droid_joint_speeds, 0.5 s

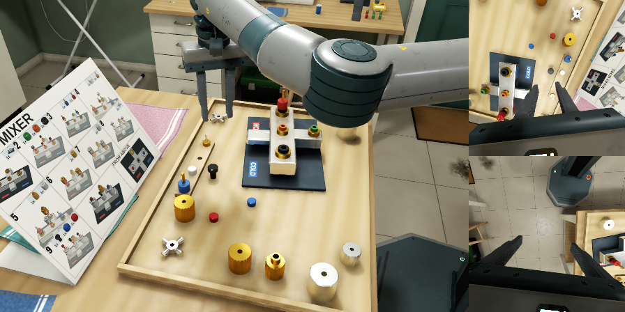R joints 85 43 -58 124 -77 115 -97, 476 -215 264, 0 0 -100, 0 100 0, 128. L joints 95 50 -89 86 93 -95 -15, 664 374 188, 0 -1 -100, 78 63 -1, 44. Torso joints 753. Base. Camera 300 1063 687, 33 -71 -63, -91 -42 0

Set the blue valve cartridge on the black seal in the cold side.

[-0.01, 0.00, 0.00, 0.01, -0.01, 0.00, 0.00, 0.00, -0.25, 0.00, -0.05, -0.50, -0.10, 0.26, -0.50, 0.65, 0.004, 0.000, 0.000, 0.000]
